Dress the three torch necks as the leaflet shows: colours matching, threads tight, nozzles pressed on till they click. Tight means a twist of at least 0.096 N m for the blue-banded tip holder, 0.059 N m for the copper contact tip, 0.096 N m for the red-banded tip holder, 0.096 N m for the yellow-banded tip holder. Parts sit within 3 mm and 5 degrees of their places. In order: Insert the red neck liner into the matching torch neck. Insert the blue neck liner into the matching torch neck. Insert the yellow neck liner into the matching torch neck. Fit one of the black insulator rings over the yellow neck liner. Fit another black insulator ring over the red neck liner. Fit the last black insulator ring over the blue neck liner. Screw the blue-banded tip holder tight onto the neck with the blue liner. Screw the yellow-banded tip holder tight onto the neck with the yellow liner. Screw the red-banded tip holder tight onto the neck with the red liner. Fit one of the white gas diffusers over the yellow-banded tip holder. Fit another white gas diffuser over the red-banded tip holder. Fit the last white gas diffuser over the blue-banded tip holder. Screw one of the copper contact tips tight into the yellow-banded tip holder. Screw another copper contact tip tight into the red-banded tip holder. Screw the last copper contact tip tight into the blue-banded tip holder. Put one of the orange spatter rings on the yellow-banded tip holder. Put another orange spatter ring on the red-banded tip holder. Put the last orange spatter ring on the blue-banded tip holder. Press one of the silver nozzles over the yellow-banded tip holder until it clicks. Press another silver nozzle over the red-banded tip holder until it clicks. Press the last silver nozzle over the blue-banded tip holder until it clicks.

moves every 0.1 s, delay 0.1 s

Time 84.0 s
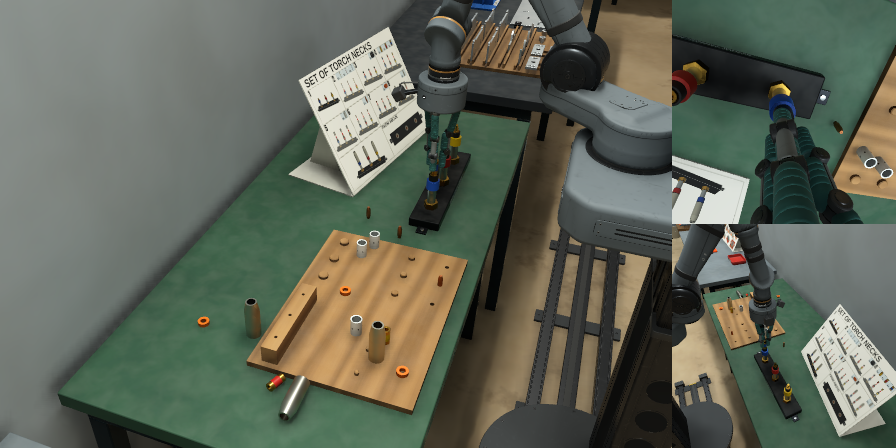C535 R560687576501600500542499409015e579558566

R500502500500553500510
R500502500500534500507
hold
R500500500500502500500
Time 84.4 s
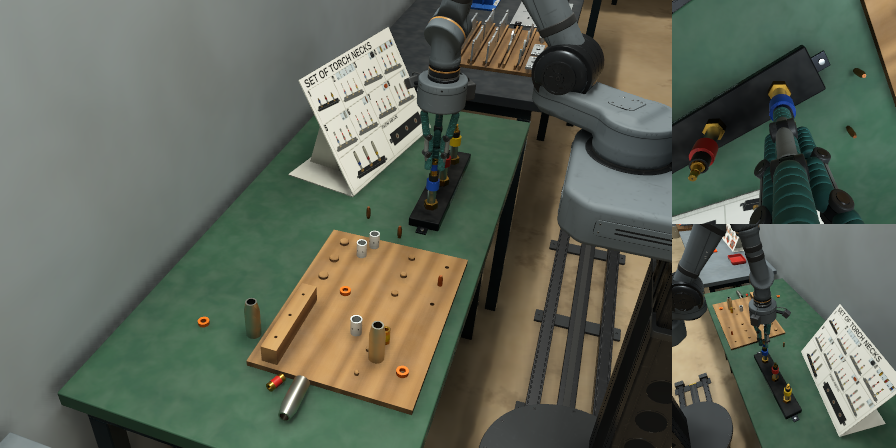C535 R560687576501600500481500402022e578558566

R501500500500496500500
R501500500500476500500
R500500500500454500500e507502502
R499500500500444500500
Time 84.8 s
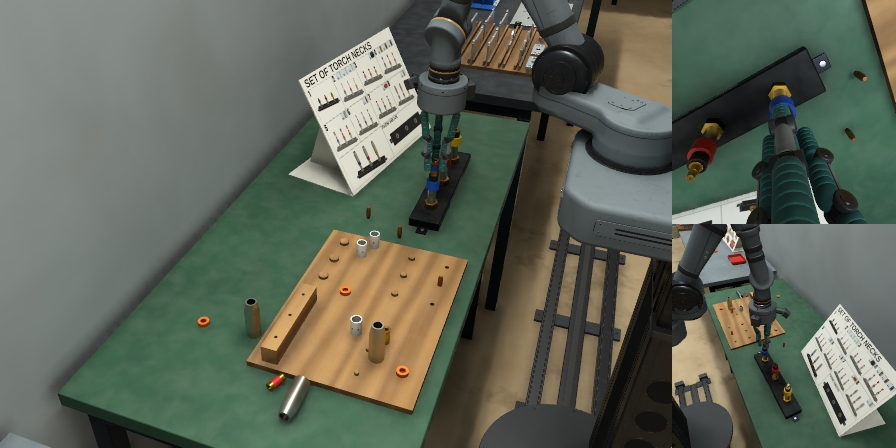C535 R560687576501600500506500400022e579558566

R500500500500443500500
R500500500500442500500
R500500500500442500500
R500500500499443500500
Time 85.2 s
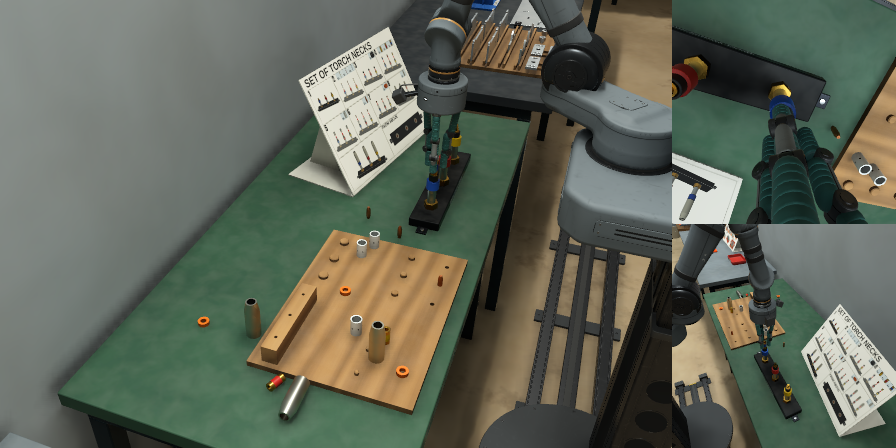C535 R560687576501600500581500441022e581559566

R500500500499443500500
R500500500500442500500
R500500500500442500500
R500500500500443500500
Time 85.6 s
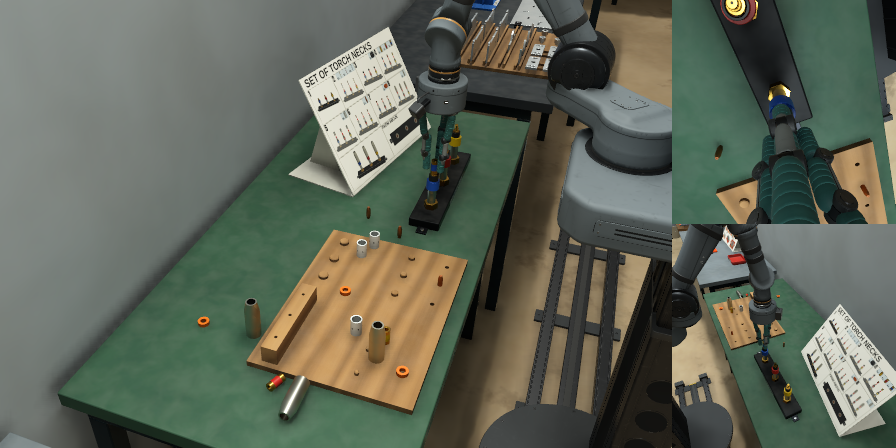C535 R560687576501600500597499525022e582559567

R500500500500443500500
R500500500500442500500
R499500500500442500500
R500500500500443500500
